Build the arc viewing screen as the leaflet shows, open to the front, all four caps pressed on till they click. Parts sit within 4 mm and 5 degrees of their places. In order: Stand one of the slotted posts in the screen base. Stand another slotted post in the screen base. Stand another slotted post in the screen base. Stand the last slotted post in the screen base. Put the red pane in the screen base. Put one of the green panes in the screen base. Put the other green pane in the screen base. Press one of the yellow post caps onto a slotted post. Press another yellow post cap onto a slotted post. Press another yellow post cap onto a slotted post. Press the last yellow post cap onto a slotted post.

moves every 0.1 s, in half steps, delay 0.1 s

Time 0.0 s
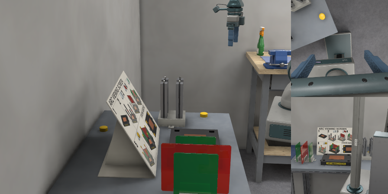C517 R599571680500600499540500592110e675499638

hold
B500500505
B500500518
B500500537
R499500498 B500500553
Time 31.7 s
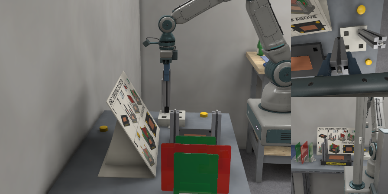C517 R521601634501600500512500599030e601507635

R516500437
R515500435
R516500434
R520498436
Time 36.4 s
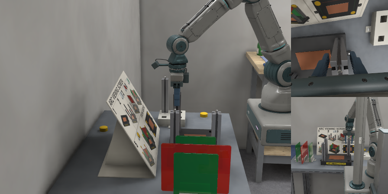C517 R529617604501600500512500599046e598509625

R498446501
R498436501
R500436507
R498440516
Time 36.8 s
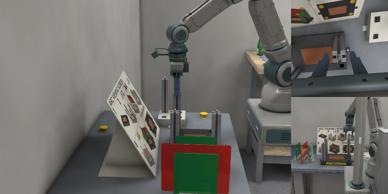C517 R528605604501600500512500599046e603507626

R493456533
R489474553
R489490567
R492496575
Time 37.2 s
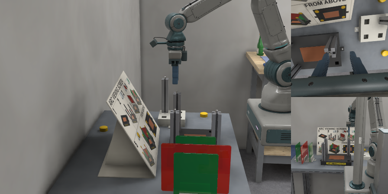C517 R527596613501600500512500599046e607505629

R493500577
R491500578
R490500579
R487498578
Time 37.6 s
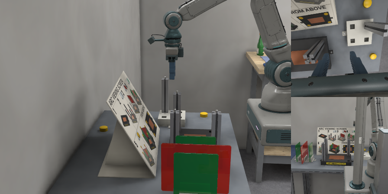C517 R525596630501600500512500599046e607505633

R487498578
R487500578
R487500578
R487498575
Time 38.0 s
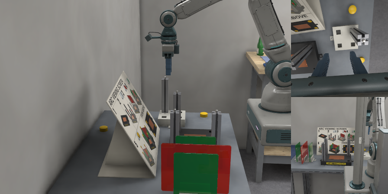C517 R522596647501600500512500599046e604506637

R489504570
R489516560
R494540538
R499560517
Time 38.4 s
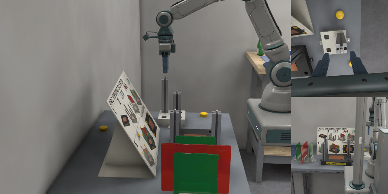C517 R520598661501600500512500599046e600508642

R502570503
R501570502
R500556500
R499534498
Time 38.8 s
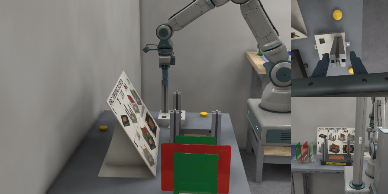C517 R520613662501600500512500599046e595510643

R499516498
hold
hold
hold
R499500498500500500494
